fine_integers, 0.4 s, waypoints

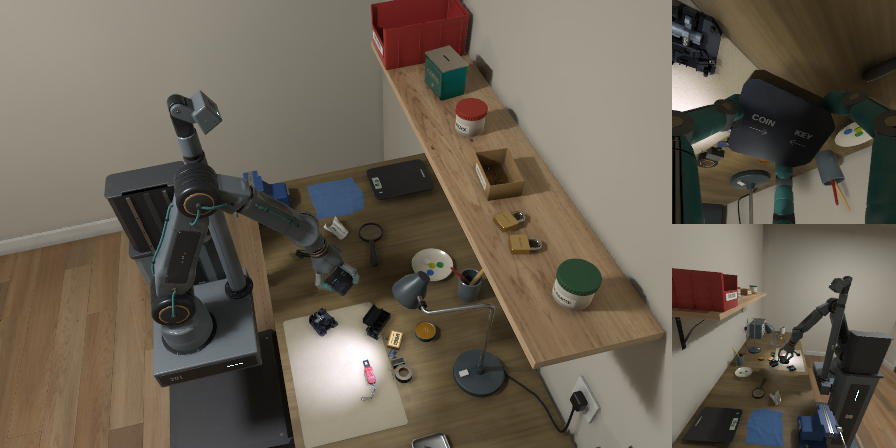R 49 474 125, 4 34 -94, -41 86 29, 72, tips 0 -42 146, 40 23 146, -38 22 146. Camera 1049 348 1469, -67 9 -74, 21 97 -8
4901,47353,12472,-6237,29290,4940,7159,0,-4177,14604,4021,2296,14626,-3757,2155,14602

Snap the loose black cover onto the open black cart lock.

7280,43430,12566,-16849,23939,3132,5636,0,-3149,14404,2021,1495,14226,-2001,1536,14202
